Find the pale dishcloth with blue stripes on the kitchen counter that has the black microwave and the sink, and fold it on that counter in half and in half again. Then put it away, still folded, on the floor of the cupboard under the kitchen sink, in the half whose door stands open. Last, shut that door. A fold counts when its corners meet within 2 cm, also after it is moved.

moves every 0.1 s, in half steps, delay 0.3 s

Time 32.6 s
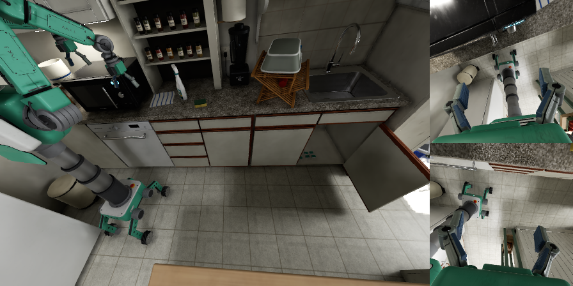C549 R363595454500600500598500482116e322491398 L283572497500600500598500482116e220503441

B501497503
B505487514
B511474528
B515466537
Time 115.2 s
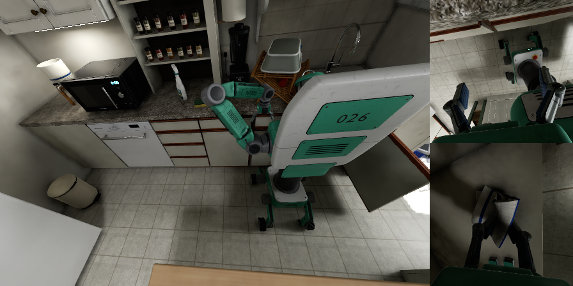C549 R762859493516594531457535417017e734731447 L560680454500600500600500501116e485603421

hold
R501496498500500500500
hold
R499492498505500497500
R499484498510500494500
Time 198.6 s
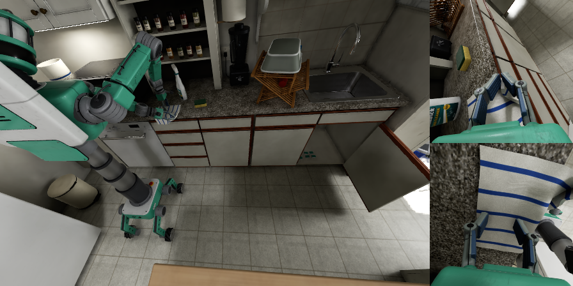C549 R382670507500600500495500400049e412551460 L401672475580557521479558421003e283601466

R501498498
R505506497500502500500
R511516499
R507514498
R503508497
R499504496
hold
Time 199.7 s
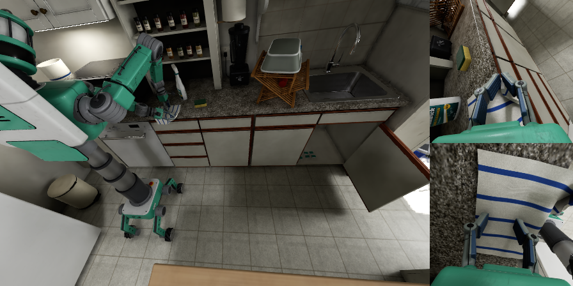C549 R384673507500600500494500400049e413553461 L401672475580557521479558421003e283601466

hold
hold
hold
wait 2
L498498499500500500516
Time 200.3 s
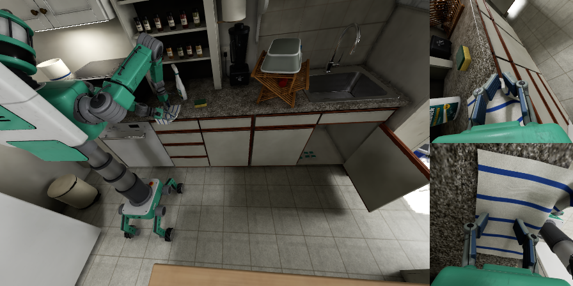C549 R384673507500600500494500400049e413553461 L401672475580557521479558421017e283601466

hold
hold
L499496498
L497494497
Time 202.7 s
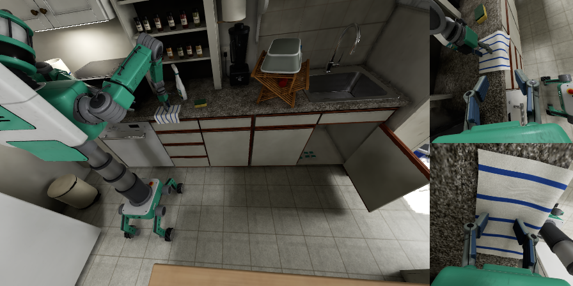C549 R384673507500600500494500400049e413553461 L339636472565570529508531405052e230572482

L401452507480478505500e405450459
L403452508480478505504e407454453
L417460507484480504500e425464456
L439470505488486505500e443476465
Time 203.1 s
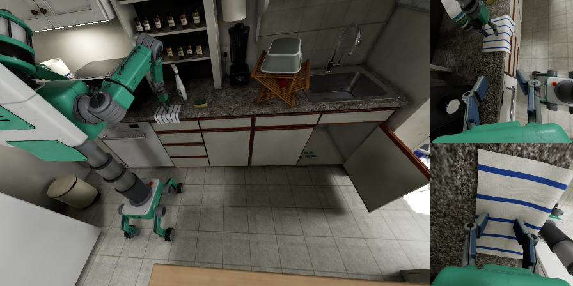C549 R384673507500600500494500400049e413553461 L318626474557576530523520405057e211561476

L468484502493492502500
L489492501
hold
L502498501499500502500
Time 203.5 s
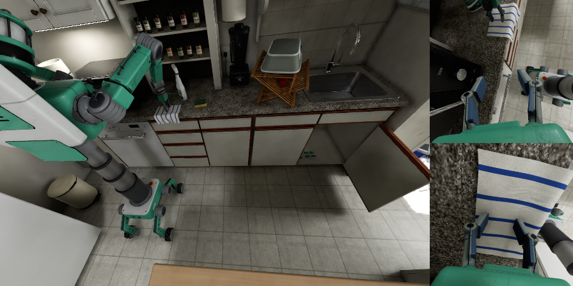C549 R384673507500600500494500400049e413553461 L302619475552581528534511407061e194553467

hold
hold
hold
hold
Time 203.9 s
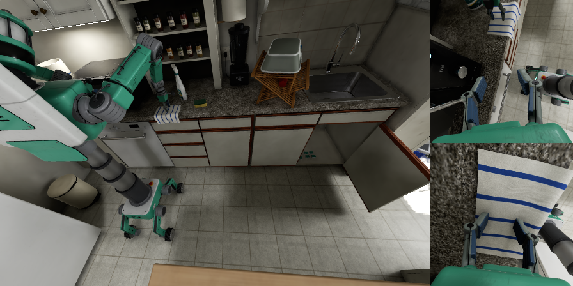C549 R384673507500600500494500400049e413553461 L302619475551581528535510407061e193553466

hold
L502498499
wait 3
R498502501
R496502509
R493502521
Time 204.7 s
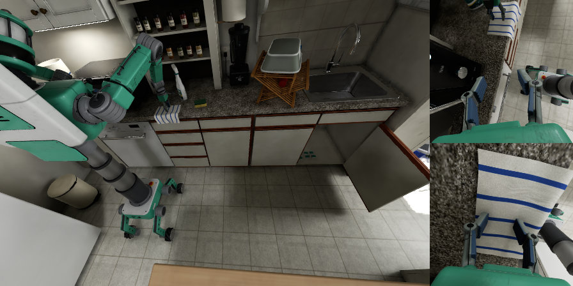C549 R384673507500600500494500400049e413553461 L302619475551581528535510407061e193552467

R492502531
R489502534
R485502533
R480502530
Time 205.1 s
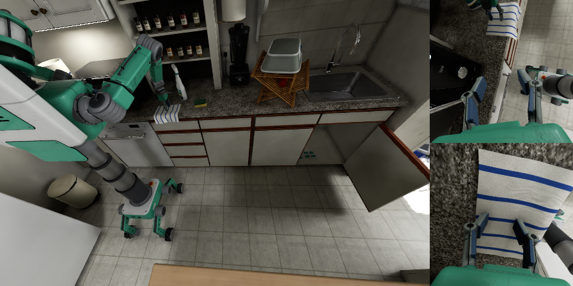C549 R383673510500600500494500400049e412554461 L302619475551581528535510407061e193553467

R475502524
R470502521500502500500
R463502515
R458502512502502501500
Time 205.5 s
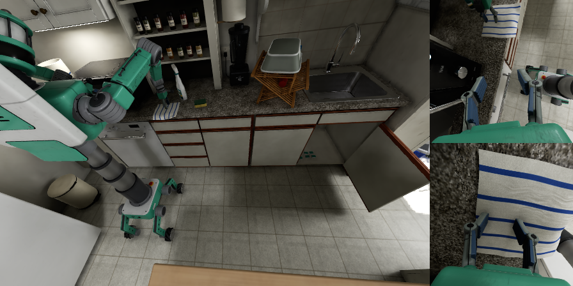C549 R380673517500600500494500400049e409558464 L302619475551581528535510407061e193553467

R454502509502504501500
R459504508
R466502505
R479502503
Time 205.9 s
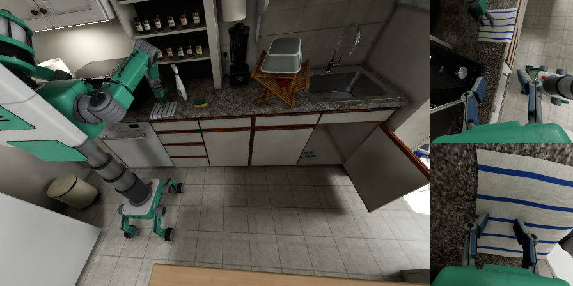C549 R372673521500600500492500400049e403560466 L302619475551581528535510407061e193552467

R488504499
hold
hold
hold
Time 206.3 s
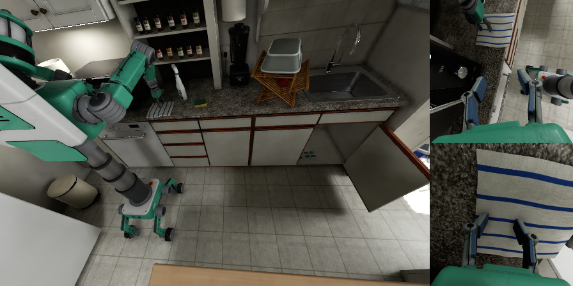C549 R366673523500600500491500400049e398561468 L302619475551581528535510407061e193552467

R499486496
R501474490500502500503
R500464477506502500500
R500462461515500500506
R499472440525498498500
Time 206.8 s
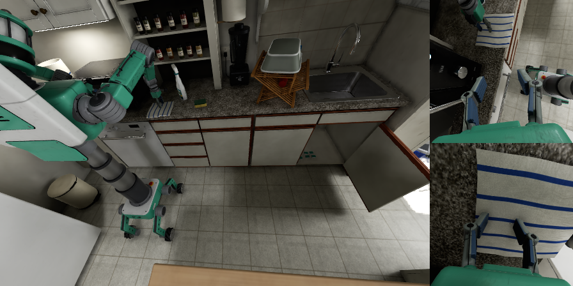C549 R366672523500600500491500400049e398560468 L302619475551581528535510407061e193553467

R500486428530498497500
R502492447519500499500e409436483
R500494477506500500500e428472492
Re453496498
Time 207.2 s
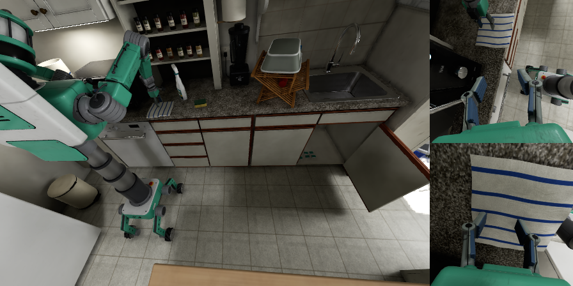C549 R366666516501599511491511401055e396546464 L302619476551581528535510407061e193552467

Re467504502
Re471502501
Re473502501
Re473502499
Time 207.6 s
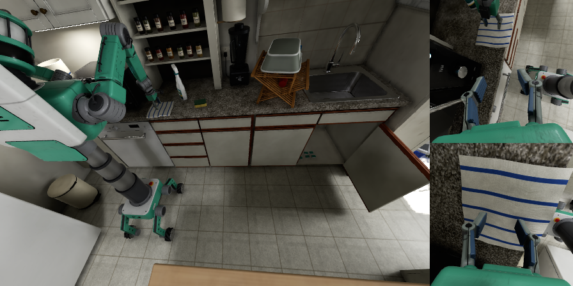C549 R366665509502598519492519402055e379537460 L302619475551581528535510407061e193553467

R502498499e475504500
Re477506500
Re477504500
Re477506500
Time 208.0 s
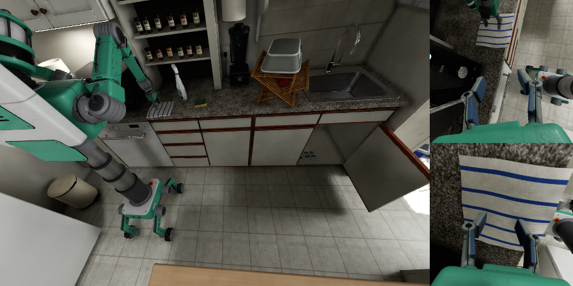C549 R366665509502598519492519402055e372536460 L302619475551581528535510407061e193552467

Re477506500
Re477506500
Re475508500
Re474508497
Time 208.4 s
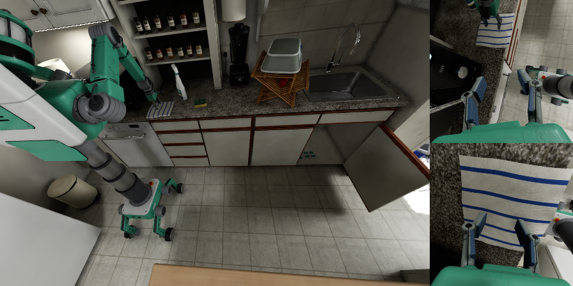C549 R366665509501598519492519402055e367536459 L302619475551581528535510407061e193552467

Re474508497
Re469508498
R501496480510500501505
R503496447525500498500
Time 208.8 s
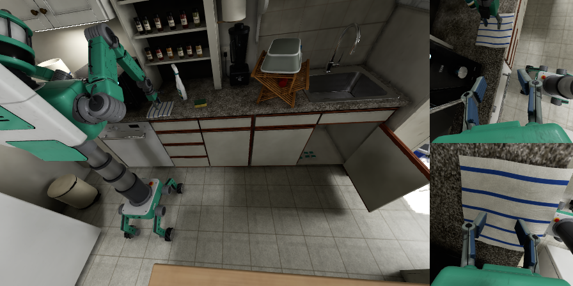C549 R366665509501598519492519402055e362537459 L302619475551581528535510407061e193553467

R507496419534500496509
R507494411536500497500e624496508
R504492414538498497504e610520512
R502492420538498497500e574540519
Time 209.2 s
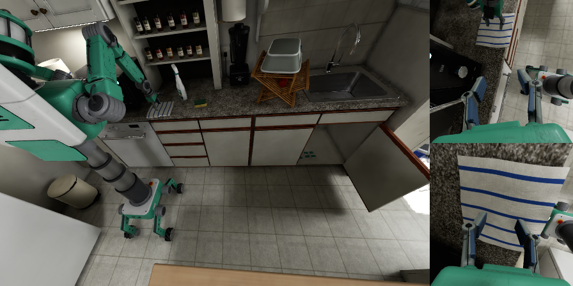C549 R366665504502596527492527404057e365534458 L301619476551581528535510407061e193552467

R500498436535498499500e535552526
R501508465529500499500e513560528
R501518490523500498500
R501524511519500499500
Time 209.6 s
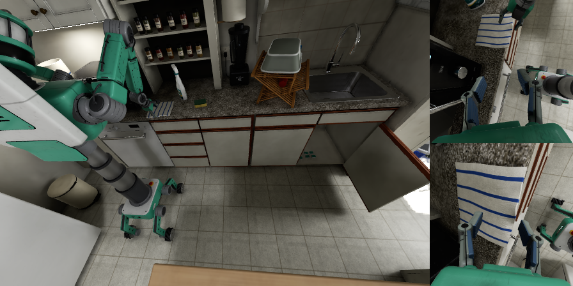C549 R367664486504586552494552415068e387536460 L302619475551581528535510407061e193553467

R503528519517500498500
R503530521515500498500
R501526519513500499500
R502520517510500501500
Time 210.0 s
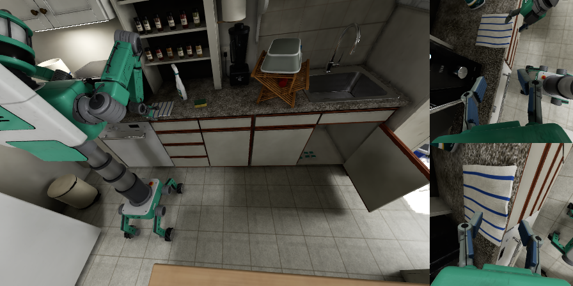C549 R367667483504575566494566425068e388548465 L302619476551581528535510407061e193553467

R501512511508500500500
hold
hold
hold
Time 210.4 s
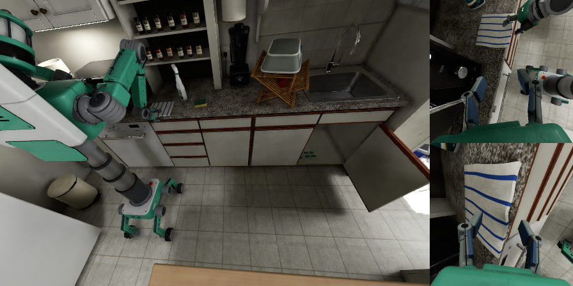C549 R367673487505568573495573432068e387557468 L302619476551581528535510407061e193553467

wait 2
R504498499
hold
R502498499
hold
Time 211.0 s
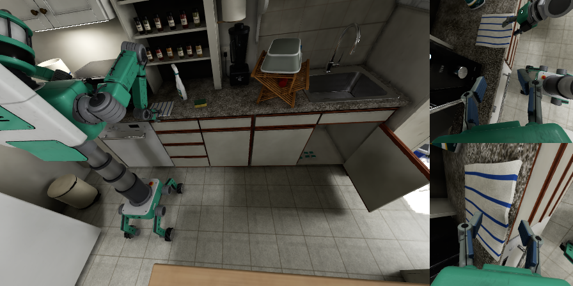C549 R367674488505567574495574433068e387559469 L302619475551581528535510407061e193553467

hold
R501498498500500500473
R501498496500500500460
R501494498500498500460
R501492498500498500460e494492498
R502494499500500500478e463488499
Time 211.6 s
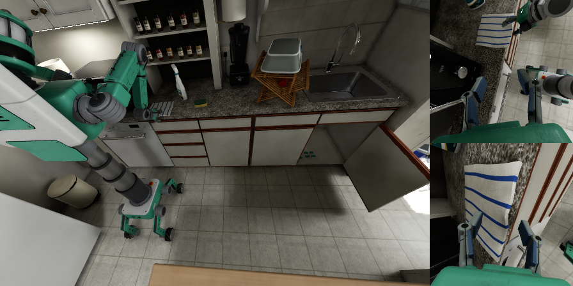C549 R368674488505567574495574433068e387559469 L302619475551581528535510407061e193553467

R501496498e436486498
Re420486496
Re417488493
Re418494489
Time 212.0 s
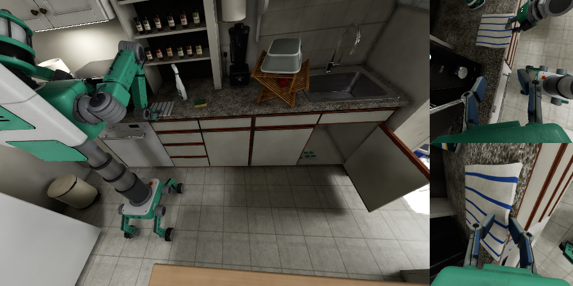C549 R368674488504567574495574433027e384558469 L302619475551581528535510407061e193552467

Re421494488
R502494499501500498478e433496487
R502490501e463494490
R501490498e489492495
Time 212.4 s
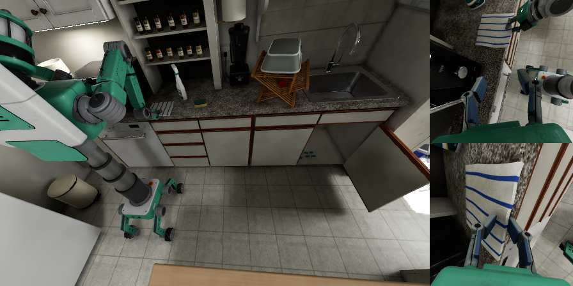C549 R368674488505567574495574433021e368555467 L302619475551581528535510407061e193553467

R502492499e499496498
R502492501498500501500
R501484504491500502500
R500472508483498502500
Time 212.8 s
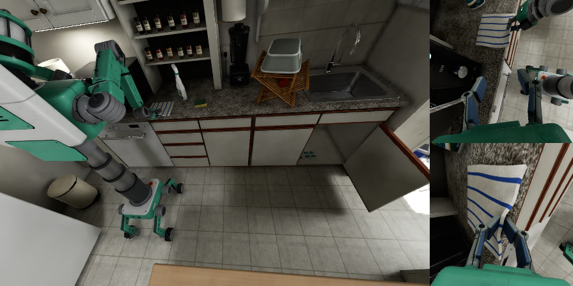C549 R367673488505567574496574433003e358554465 L302619475551581528535510407061e193552467

R498462514473498501500
R497458520467498502500
R495460526465496501500
R496466532465496501500
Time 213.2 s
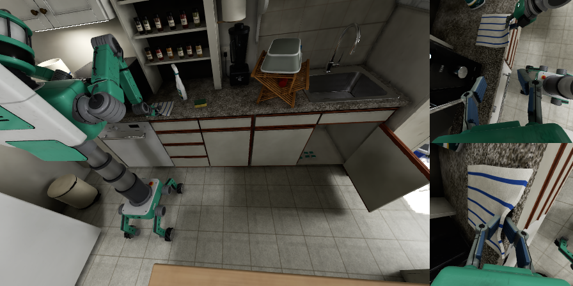C549 R367669490504574568496568426003e360547463 L302619476551581528535510407061e193552467

R496470540464496503500
R495474544464496503500
R495480544465496501500
R495484544465496501500
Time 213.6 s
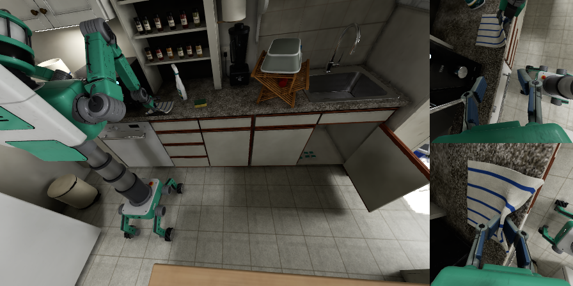C549 R366661496502588547497547412003e364531456 L302619475551581528535510407061e193552467

R495490544463494501500
R497496545463494499500
R497504545465496499500e505558534
R497508545467498500500
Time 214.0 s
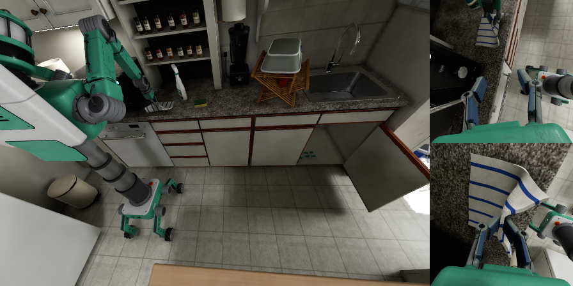C549 R365658507500597523500523403003e366528454 L302619475551581528535510407061e193552467

R500512541467498500500
R501514537471496501500
R500520533475498500500
R502522532478500498500
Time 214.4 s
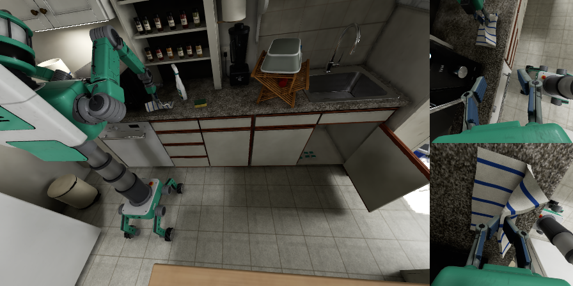C549 R364659517500600498503498400003e367539460 L302619476551581528535510407061e193553467

R503524530478500498500
R504522526482500499500
R503520519485500500500
R503512511490500499500
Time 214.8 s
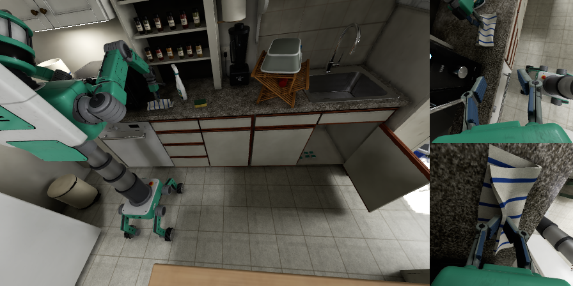C549 R364664525501598479504479402003e368556467 L302619476551581528535510407061e193553467

hold
hold
hold
hold
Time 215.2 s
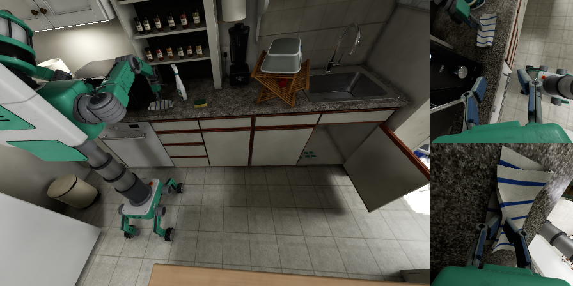C549 R364668529501595469503469405003e369573471 L302619476551581528535510407061e193553467

R501496498498500501500
hold
R503488490502504501500
R504476486506506500500
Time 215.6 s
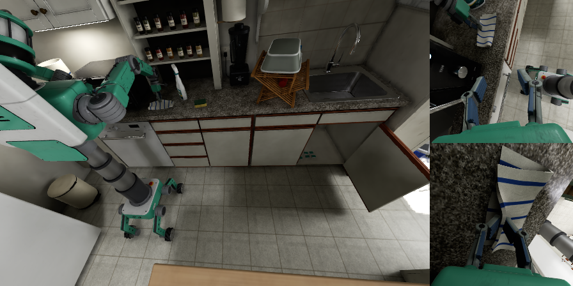C549 R364668529501595469503469405003e369574471 L302619475551581528535510407061e193552467

R503466482508508500500
R503466482508510500500
R510470484506512502500
R514476485502512501500
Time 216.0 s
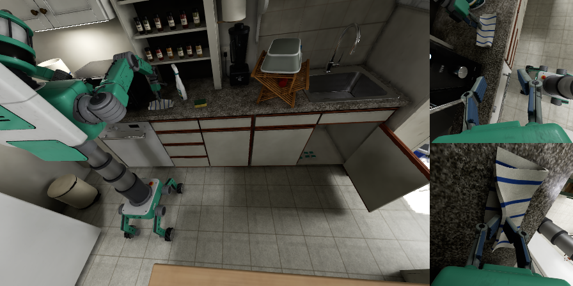C549 R364665528500596472501472404003e369569471 L302619476551581528535510407061e193553467

R513484489500510500500
R508492494
hold
hold
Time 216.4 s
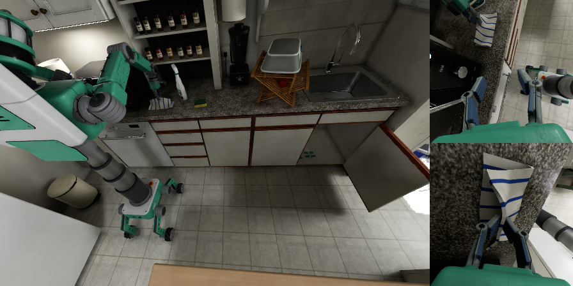C549 R366660525498597475493475403003e370558469 L302619475551581528535510407061e193553467

hold
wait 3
R498508506498498499500
R498518514496496501500
R498524516494494500500
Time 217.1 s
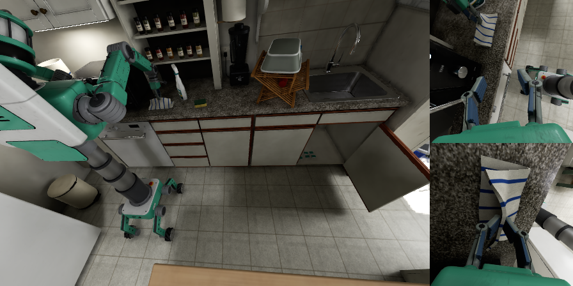C549 R366659525498597475492475404003e370557468 L302619475551581528535510407061e193553467

R499522512494496500500
R498520508496498501500
R499518504496498501500
R502510501
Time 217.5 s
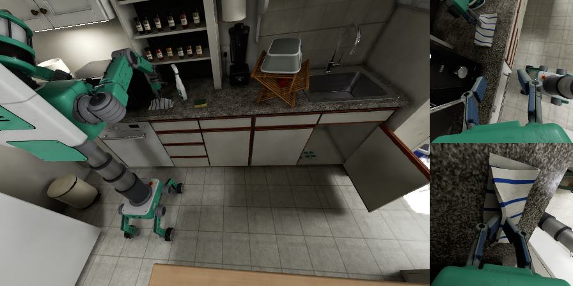C549 R365664528499596472495472404003e370565470 L302619476551581528535510407061e193553467

hold
hold
hold
hold
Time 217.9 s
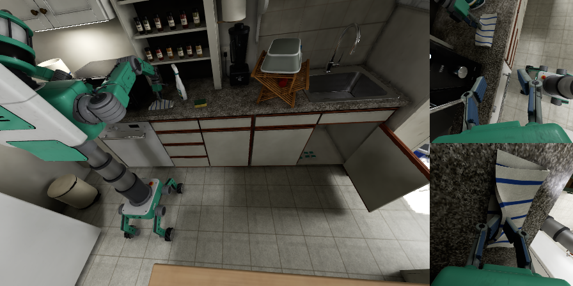C549 R365667530499595469497469405003e371575471 L302619476551581528535510407061e193553467

hold
hold
R500496494
hold
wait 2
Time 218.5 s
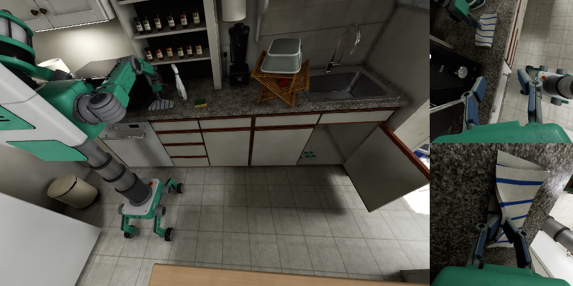C549 R365667530499595469497469405003e371574471 L302619476551581528535510407061e193553467

R505502495
R509504496500500500516
hold
R505498497
hold
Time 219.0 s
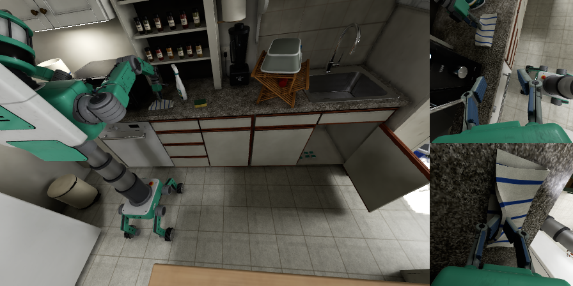C549 R365667530499595469497469405003e371574471 L302619476551581528535510407061e193553467

R501498496500500500515
hold
hold
hold
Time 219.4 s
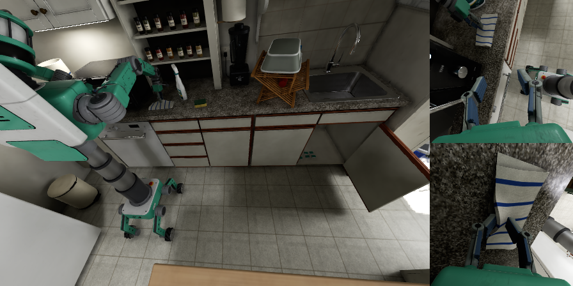C549 R366668530499595469497469405020e371575471 L302619476551581528535510407061e193553467

R501494496502500501503
R502486501506500500500
R501476502513500499507
R501470502519500499500
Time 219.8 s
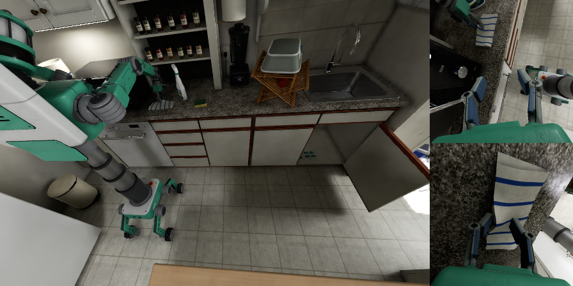C549 R366668530499595469497469405035e371575471 L302619476551581528535510407061e193553467

R500468500523498500504
R501476496518486501500
R502486494510472503504
R502496494503464503500
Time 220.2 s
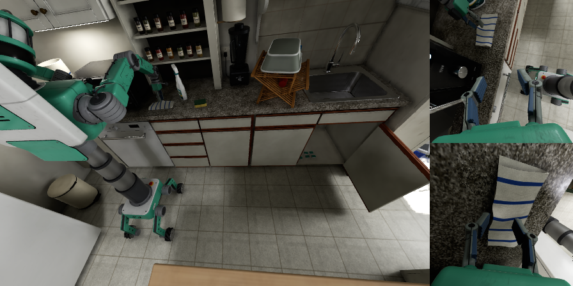C549 R366665531499597477496477403045e370566470 L302619476551581528535510407061e193553467

R502498494503464503505
R502498492503464503500
R503496490503462503504
R501498490503462503500
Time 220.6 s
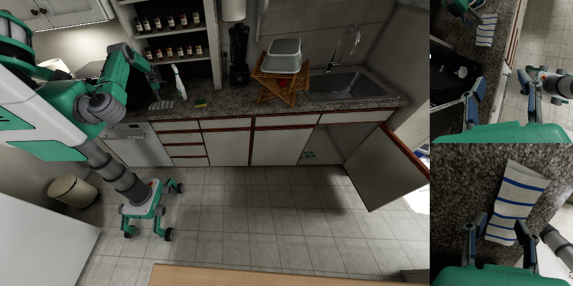C549 R366662530501599486514486402053e370558468 L302619475551581528535510407061e193553467

R501500490503464503504
R501502490501464502500
R499502489501462502505
R501500490503462503500
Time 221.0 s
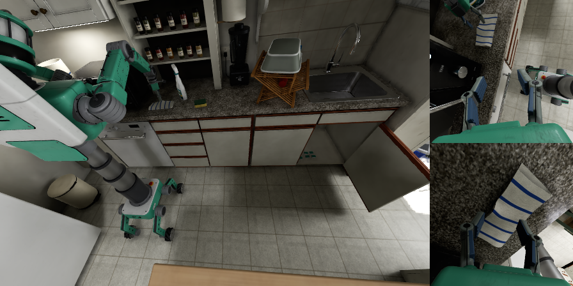C549 R366662529502599489540489409062e371555468 L302619475551581528535510407061e193553467

R501500488503464503504
R501500488503464503500
R501502490503462503504
R499502489503462503500
